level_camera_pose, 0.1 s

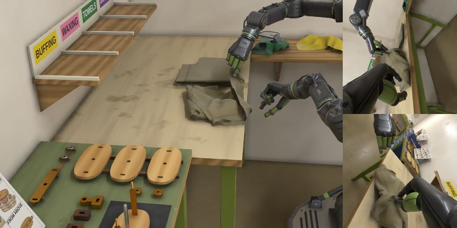R 217 730 1738, -35 94 5, -37 -8 -92, 0, tips 16 38 126, 17 54 126, 6 45 63, -10 43 56, -22 42 51. L 300 785 1522, -63 77 1, 23 21 -95, 16, tips 15 -25 124, 16 -69 126, 6 -44 74, -10 -40 66, -21 -39 60. Base. Camera 855, -2 46 89, 100 4 0
R554683685465594505463492408000t500500500i500500500m500500500r500500500l500500500 L575696630437577501523521405016t500500500i500500500m500500500r500500500l500500500 B500500500

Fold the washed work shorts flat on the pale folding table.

R555683685465594505463491408000t500515495i502486495r499499500 L575696630436577501523521405017t500499500m500500499
